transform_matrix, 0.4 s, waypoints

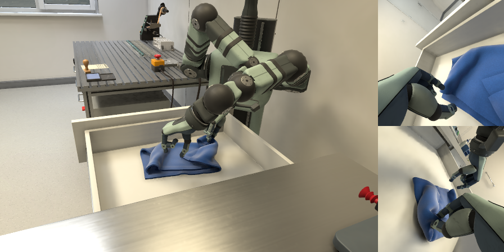R 457 4 812, 12 -13 -98, 93 -33 16, 0, tips 12 34 104, 13 48 105, 6 38 53, -8 36 47. L 614 -52 838, 4 -6 -100, -10 99 -7, 20, tips 12 -16 104, 13 -62 105, 6 -36 62, -8 -34 55. Camera 1155 200 1221, -83 -32 -45, -38 92 4
right matrix: 0.347 0.930 0.121 0.457 0.935 -0.331 -0.130 0.004 -0.081 0.158 -0.984 0.812; gripper: 0.000; thumb: 0.012 0.034 0.104; index: 0.013 0.048 0.105; middle: 0.006 0.038 0.053; ring: -0.008 0.036 0.047
left matrix: -0.994 -0.103 0.039 0.614 -0.105 0.992 -0.064 -0.052 -0.032 -0.067 -0.997 0.838; gripper: 0.020; thumb: 0.012 -0.016 0.104; index: 0.013 -0.062 0.105; middle: 0.006 -0.036 0.062; ring: -0.008 -0.034 0.055

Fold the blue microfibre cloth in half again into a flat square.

right matrix: 0.346 0.930 0.121 0.457 0.935 -0.331 -0.129 0.003 -0.080 0.158 -0.984 0.812; thumb: 0.018 0.069 0.082; index: 0.021 0.014 0.082; ring: -0.008 0.035 0.048
left matrix: -1.000 -0.005 -0.003 0.589 -0.005 1.000 -0.008 -0.052 0.003 -0.008 -1.000 0.801; gripper: 0.015; thumb: 0.013 -0.023 0.103; index: 0.013 -0.055 0.104; middle: 0.006 -0.036 0.063; ring: -0.008 -0.034 0.056
